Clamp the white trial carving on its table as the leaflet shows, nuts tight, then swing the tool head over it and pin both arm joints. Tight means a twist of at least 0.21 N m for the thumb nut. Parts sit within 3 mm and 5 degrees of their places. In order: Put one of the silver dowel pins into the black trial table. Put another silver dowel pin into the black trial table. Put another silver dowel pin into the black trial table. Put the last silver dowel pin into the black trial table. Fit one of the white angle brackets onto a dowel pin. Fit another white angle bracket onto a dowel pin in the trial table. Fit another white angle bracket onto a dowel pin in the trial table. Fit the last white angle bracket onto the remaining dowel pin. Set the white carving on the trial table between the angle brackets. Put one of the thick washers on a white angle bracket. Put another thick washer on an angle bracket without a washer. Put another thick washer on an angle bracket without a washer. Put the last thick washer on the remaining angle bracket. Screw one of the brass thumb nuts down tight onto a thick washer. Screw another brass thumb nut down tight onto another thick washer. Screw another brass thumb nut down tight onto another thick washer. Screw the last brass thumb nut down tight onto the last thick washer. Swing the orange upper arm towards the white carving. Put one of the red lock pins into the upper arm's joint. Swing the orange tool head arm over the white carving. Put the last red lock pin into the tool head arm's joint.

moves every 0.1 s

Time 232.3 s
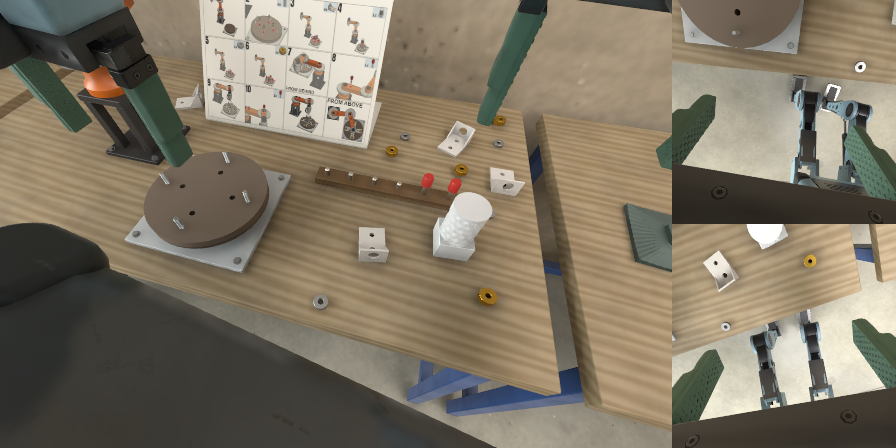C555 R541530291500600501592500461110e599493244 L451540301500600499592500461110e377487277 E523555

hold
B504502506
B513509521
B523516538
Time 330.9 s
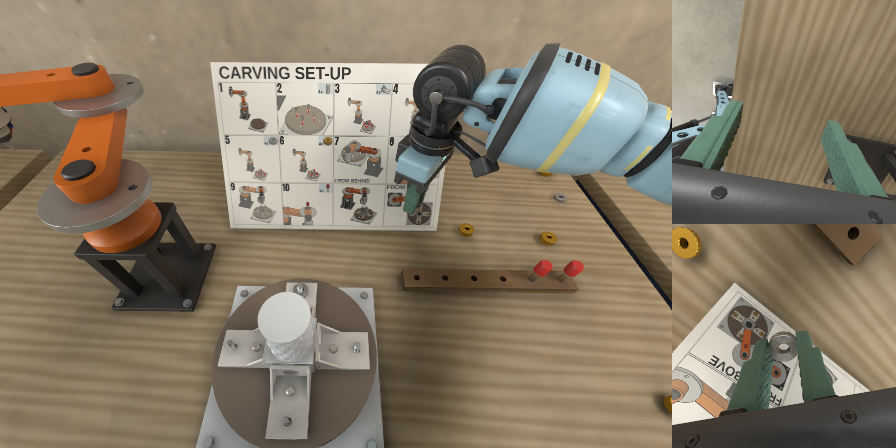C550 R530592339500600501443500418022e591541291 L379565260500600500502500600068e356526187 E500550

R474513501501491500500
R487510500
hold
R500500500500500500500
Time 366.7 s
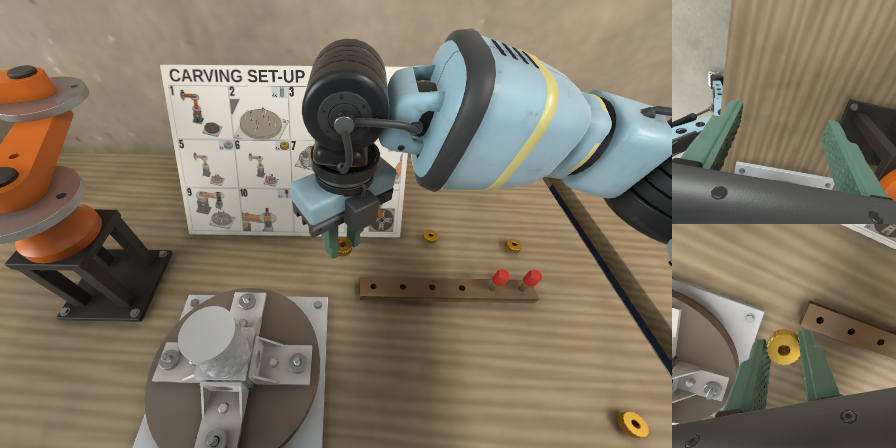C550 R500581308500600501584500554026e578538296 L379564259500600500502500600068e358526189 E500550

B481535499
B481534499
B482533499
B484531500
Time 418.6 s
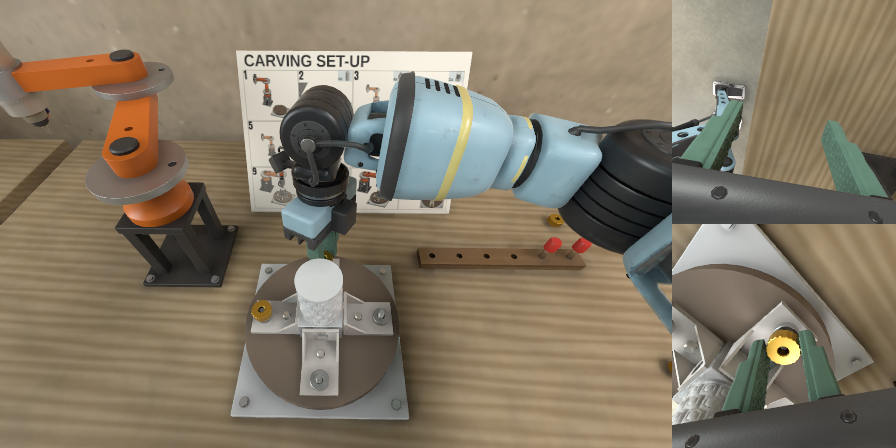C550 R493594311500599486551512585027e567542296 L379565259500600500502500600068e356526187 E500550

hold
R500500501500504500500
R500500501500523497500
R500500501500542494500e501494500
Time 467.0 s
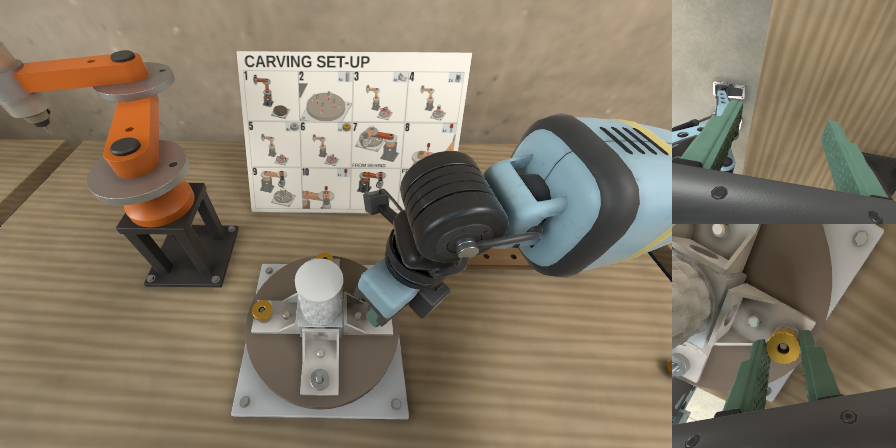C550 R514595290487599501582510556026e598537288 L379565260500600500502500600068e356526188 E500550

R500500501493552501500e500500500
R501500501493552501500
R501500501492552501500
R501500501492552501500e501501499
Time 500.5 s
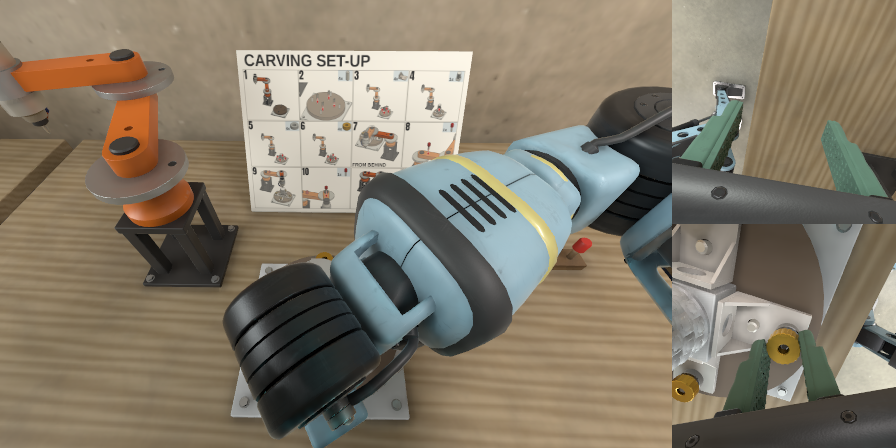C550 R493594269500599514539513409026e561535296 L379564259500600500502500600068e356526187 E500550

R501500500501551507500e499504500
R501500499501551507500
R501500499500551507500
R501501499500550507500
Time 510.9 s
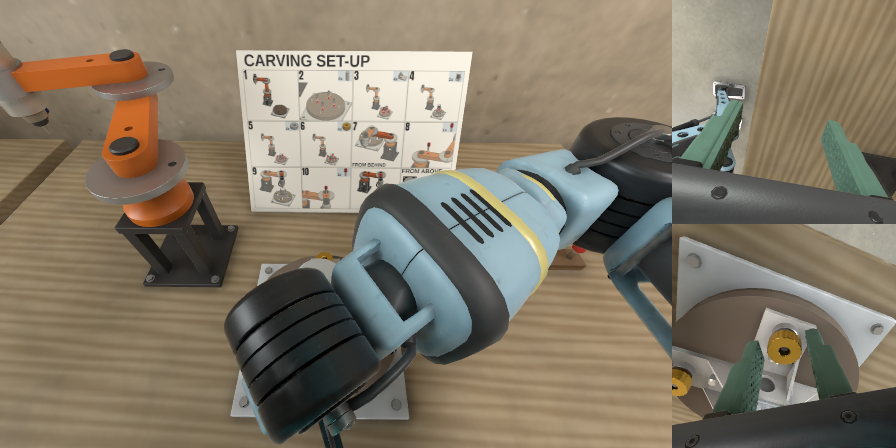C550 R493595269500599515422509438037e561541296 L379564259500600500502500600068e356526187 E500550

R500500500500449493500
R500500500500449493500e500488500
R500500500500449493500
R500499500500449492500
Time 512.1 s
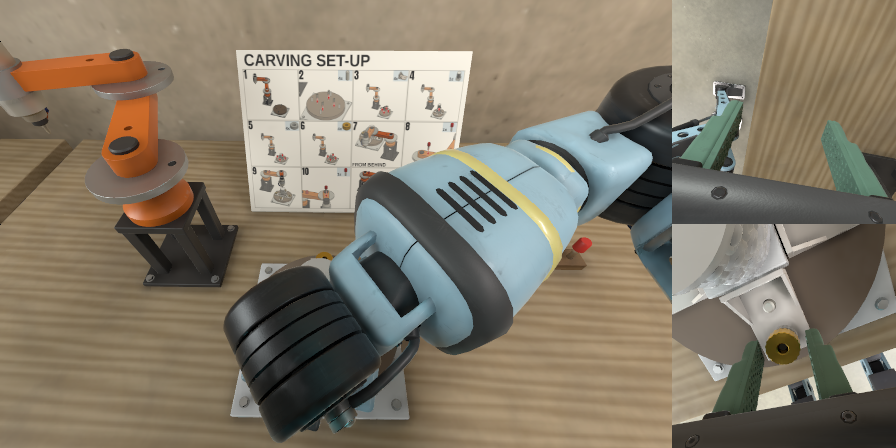C550 R493594269500599515599502489037e561531296 L379564259500600500502500600068e356526187 E500550

R500500500500449493500
R500500500500449492500
R500500500500449492500
R500500500500449493500e499492499
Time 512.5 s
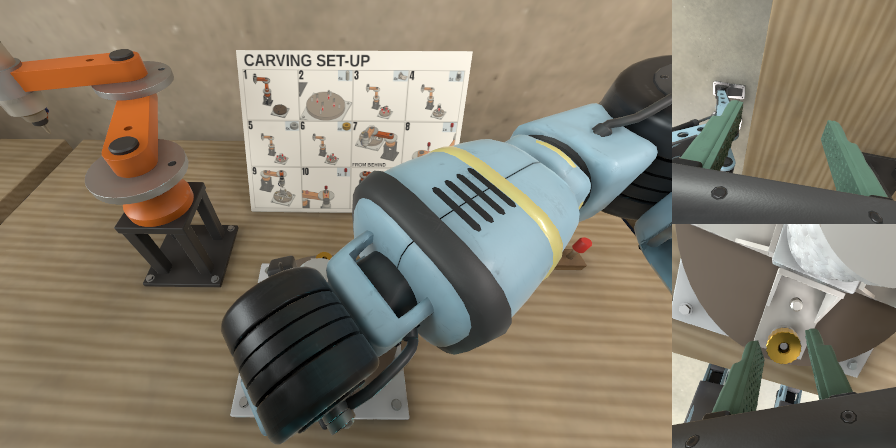C550 R493594269500599515578490562037e560529296 L379564259500600500502500600068e356526187 E500550

R500500500500449493500
R500499500500449493500
R500500500500450492500
R500500501500453493500
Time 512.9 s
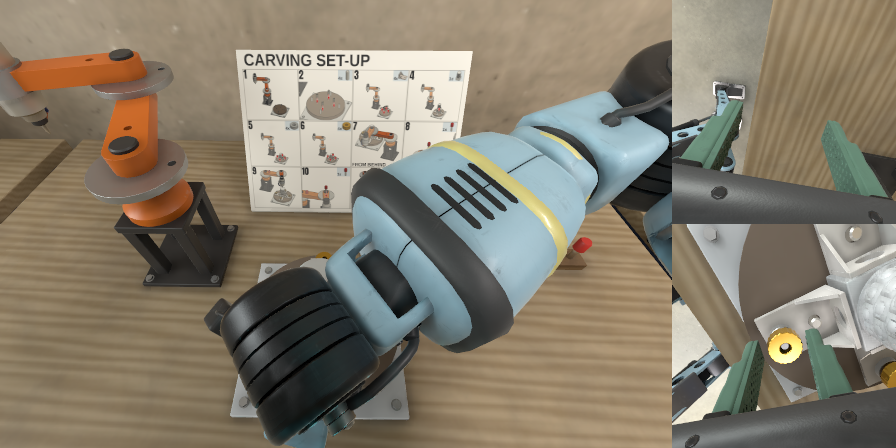C550 R493594269501599515512485598037e560527296 L379564259500600500502500600068e356526187 E500550

R500500500500470496500
hold
hold
hold
R500500501500500500463
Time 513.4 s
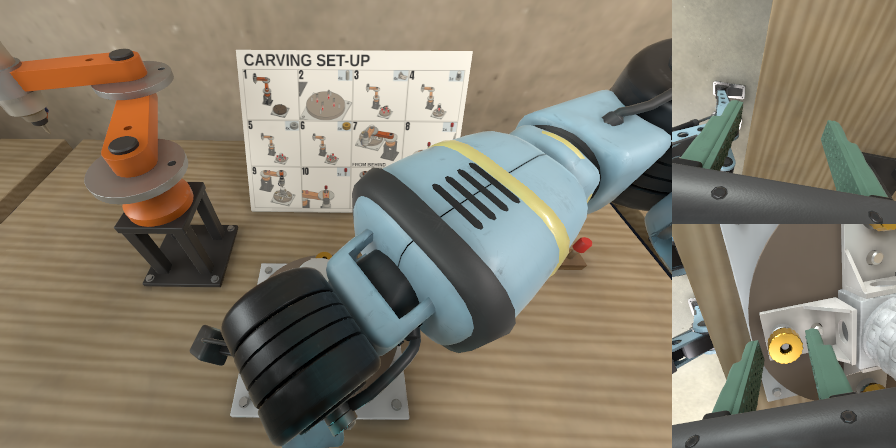C550 R493594269500599515494485599037e560526296 L379564259500600500502500600068e356526187 E500550

hold
R500500500
hold
R500500499500512501500
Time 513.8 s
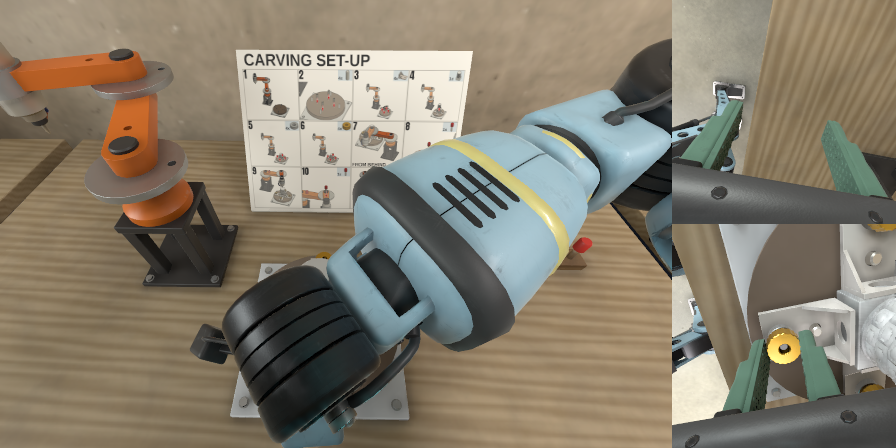C550 R493594269500599515494485599027e560526296 L379564259500600500502500600068e356526187 E500550

R500500499500532504500e499499500
R500500499500546507500
R500500499500551508500
R500500500500551507500
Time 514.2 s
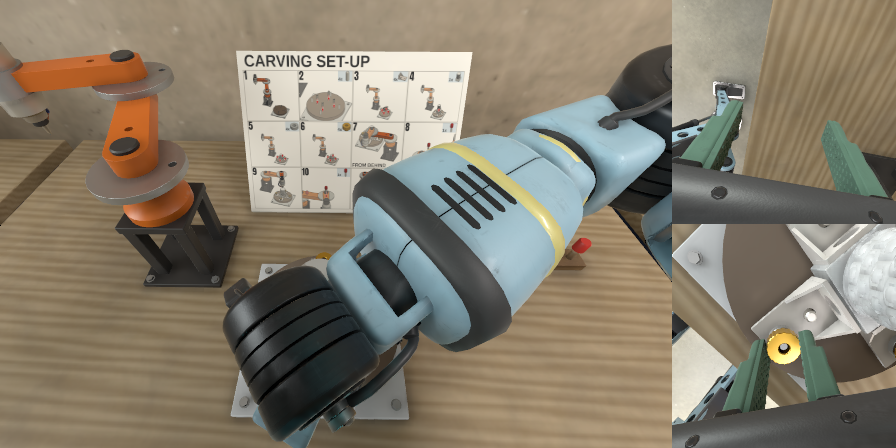C550 R493595269500599515553487584026e560528296 L379565259500600500502500600068e356526187 E500550

R500500500500551507500
R500500500500551507500e500502500
R500500500500551507500
R500500500500551507500
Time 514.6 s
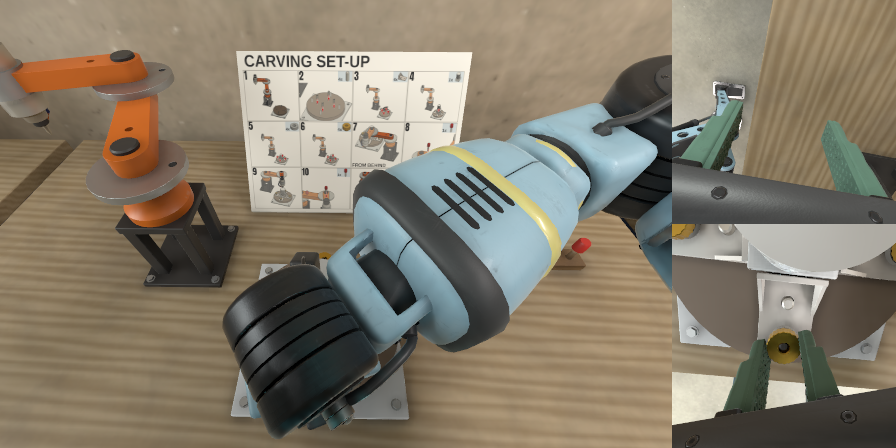C550 R493595269501599514597496522026e561530296 L379565260500600500502500600068e356526187 E500550

R501500500500551507500
R501500500500551508500
R501500500501551508500
R501500500501551508500
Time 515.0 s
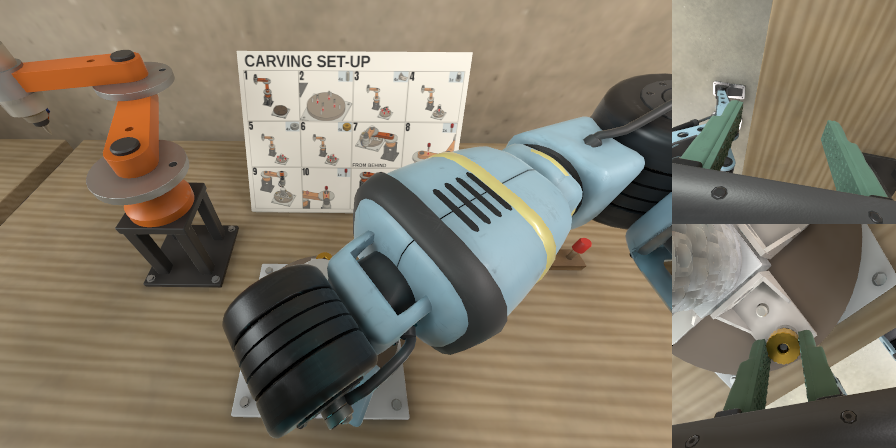C550 R493595269501599514585507448026e561533296 L379565259500600500502500600068e356526187 E500550

R501500500501551508500e501504500
R501500500501551508500
R501500500501551507500
R501500500500551507500
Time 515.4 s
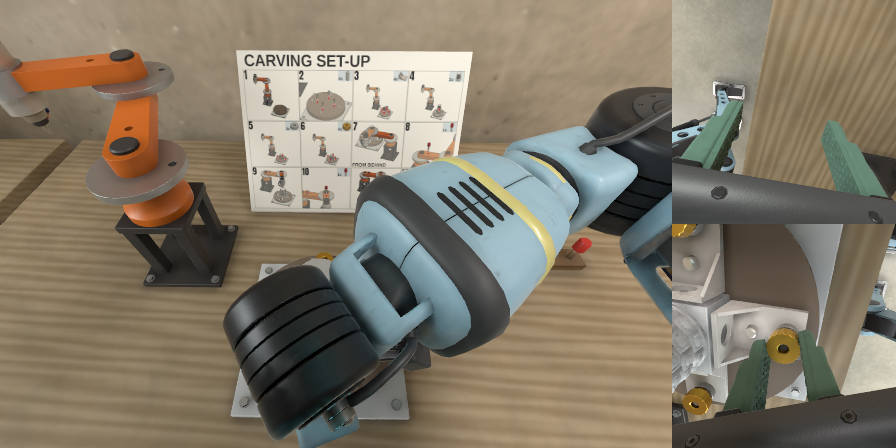C550 R493594269500599515522514404026e561536296 L379565259500600500502500600068e356526187 E500550

R501500500500551508500
R501500500501551508500e501505500
R501500500501551507500
R501500499500551506500
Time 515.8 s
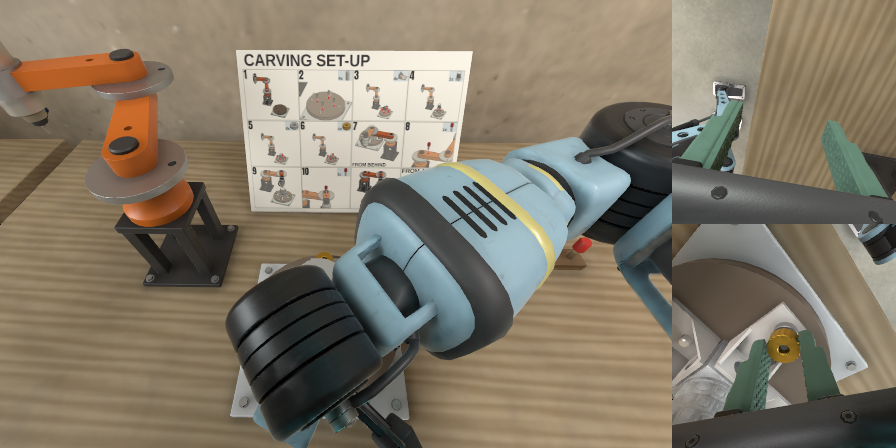C550 R493594269499599515447512416026e562539296 L379564259500600500502500600068e356526187 E500550

R501500500500551507500
R501500500500551507500
R501500500500551507500
R501501500500551507500e499506499
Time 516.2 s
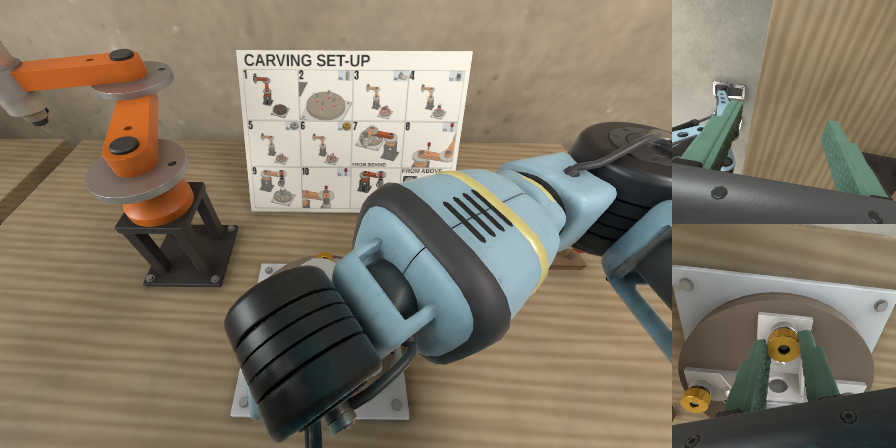C550 R493594269500599515403503478026e562543296 L379564259500600500502500600068e356526187 E500550

R501501500500551507500
R501500500500551507500
R501500500500552507500
R501500500500540506500
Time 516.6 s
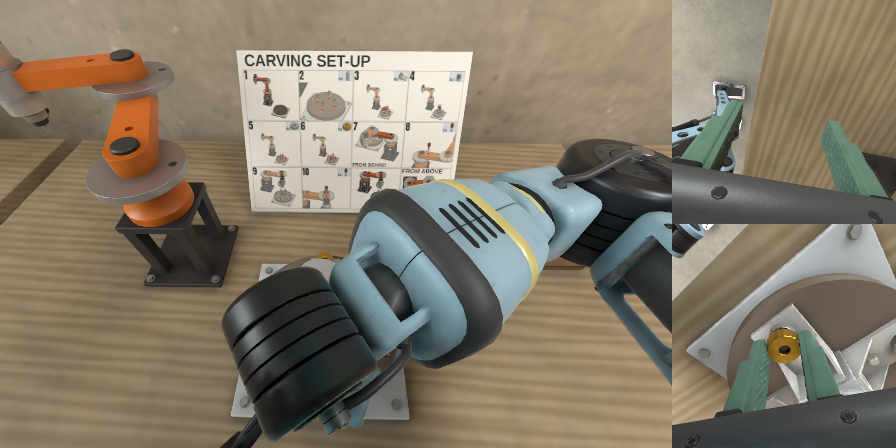C550 R493595269501599515415493553026e561547296 L379565259500600500502500600068e356526187 E500550

R501500500501519503500
hold
hold
R501500500500499501511
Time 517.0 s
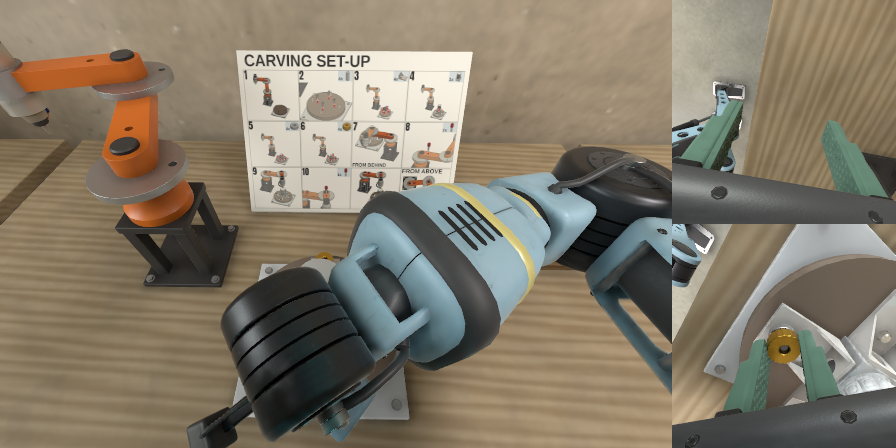C550 R493595269501599515426491566026e561548296 L379565259500600500502500600068e356526187 E500550

hold
hold
hold
R499499500501496499500
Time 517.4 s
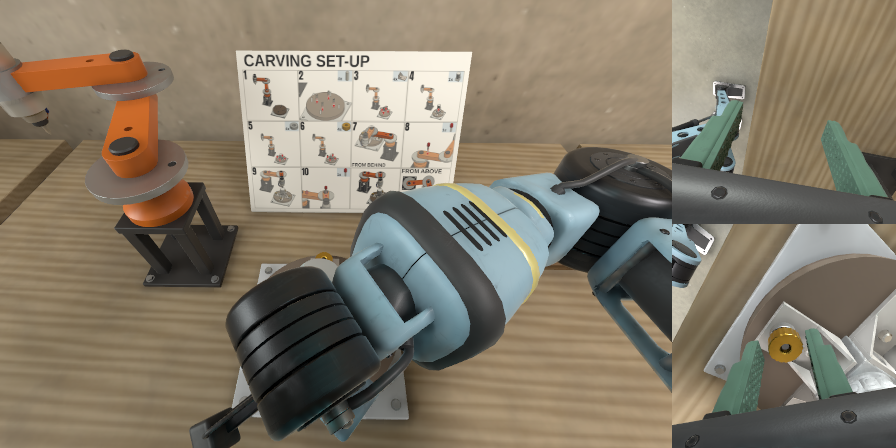C550 R493595269500599515425490566037e561549296 L379564259500600500502500600068e356526187 E500550

R500499500500479497500
R500500500500459494500
R500501500500450493500e500487501
R500500499500449493500
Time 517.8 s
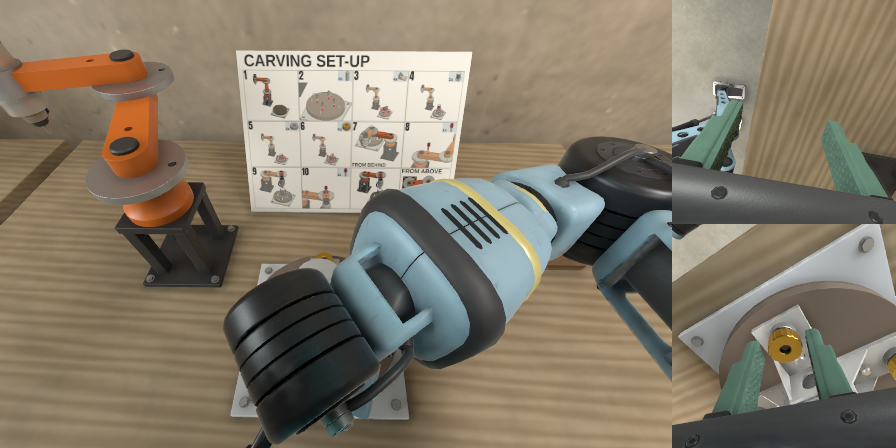C550 R493595269500599515402497520037e561545296 L379565259500600500502500600068e356526187 E500550

R500500500500450493500
R500500500500449493500
R500500500500449493500
R500500500500449492500
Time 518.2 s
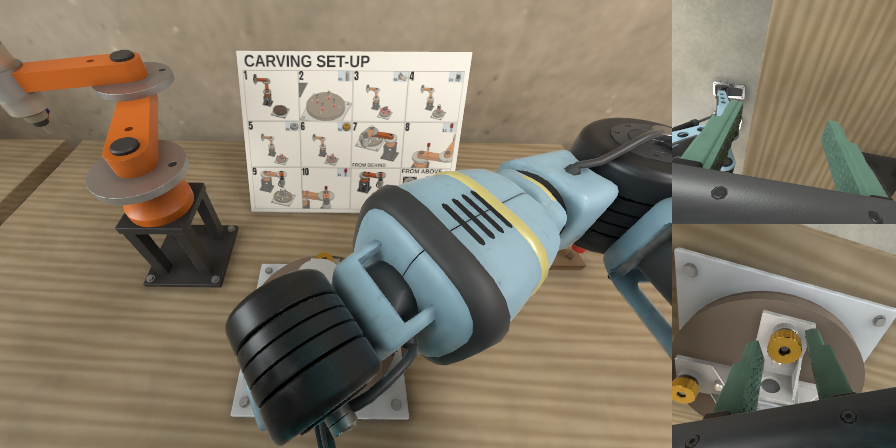C550 R493595269500599515416508446037e561541296 L379565259500600500502500600068e356526187 E500550

R500500500500449492500
R500500500500449493500
R500500500500450493500e502489501
R500499500500450493500
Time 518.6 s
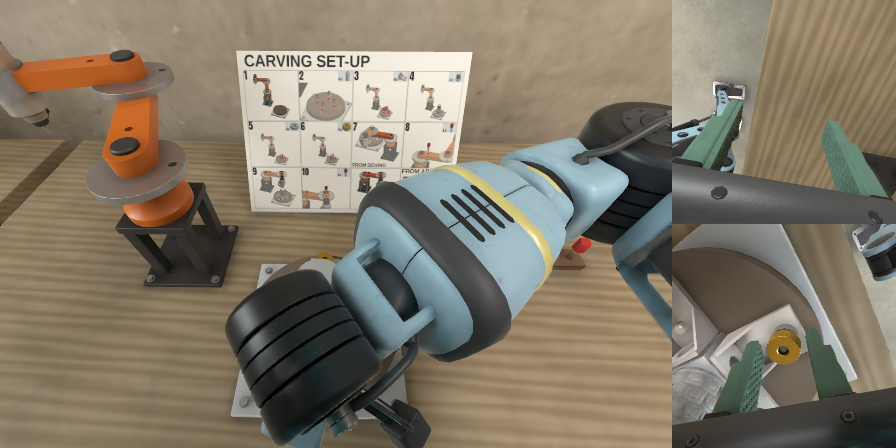C550 R493595269500599515479515403037e561537296 L379565259500600500502500600068e356526187 E500550

R499499500499449493500
R500500500500449493500
R500500500500449493500
R500500500500449492500
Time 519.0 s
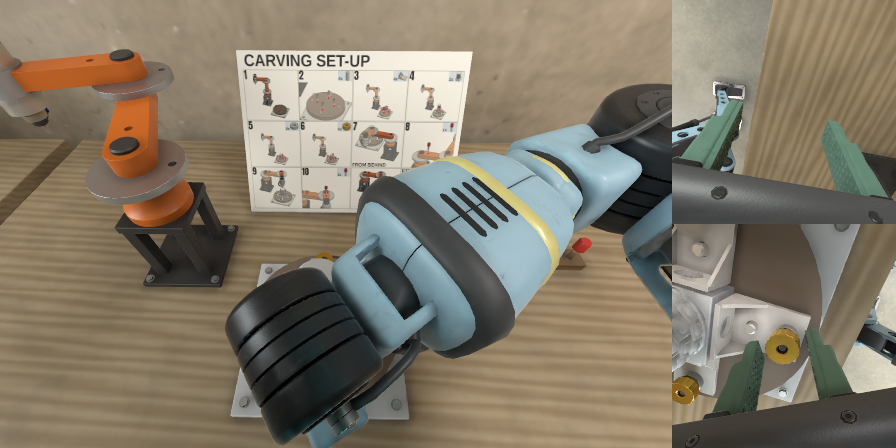C550 R493594269500599515554513417037e561534296 L379564259500600500502500600068e356526187 E500550

R500500500500449492500
R500500500500449493500e501492500
R500500500500449493500
R500500500500449493500
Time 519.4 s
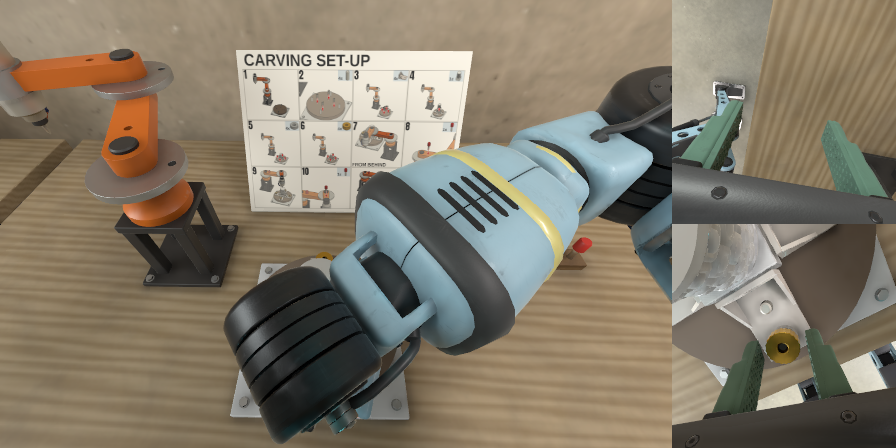C550 R493594269500599515598503480037e561531296 L379564259500600500502500600068e356526187 E500550

R500500500500450492500
R500500500500450492500
R500500500499449493500e500492499
R500500500499449493500
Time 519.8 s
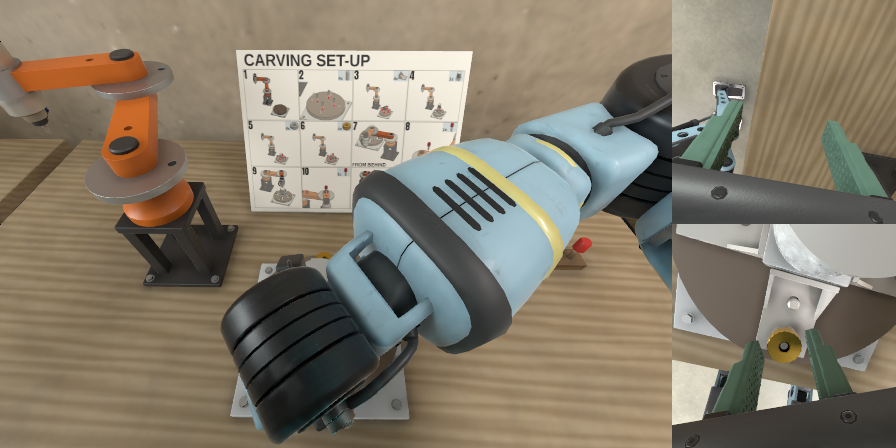C550 R493594269500599514584492554037e561529296 L379564259500600500502500600068e356526187 E500550

R500500500500449493500
R500500500500449493500
R500500500500449493500
R501500500500453493500
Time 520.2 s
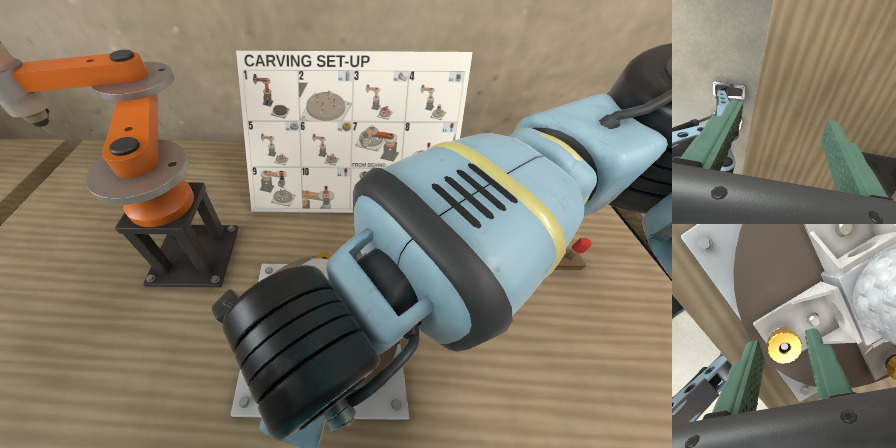C550 R493595269500599514521486597037e560527296 L379565259500600500502500600068e356526187 E500550

R500500500501471495500
R500500500501490498500
hold
hold
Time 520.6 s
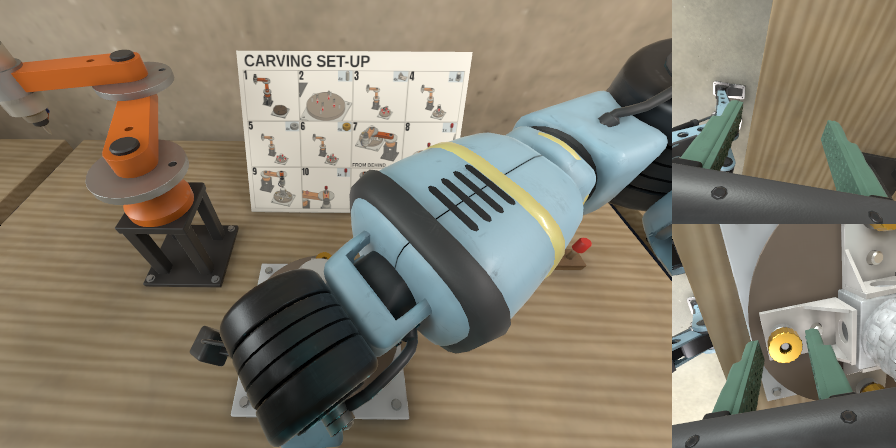C550 R493595269501599515494485599037e560526296 L379565259500600500502500600068e356526187 E500550

R500500500500500500463
hold
hold
hold
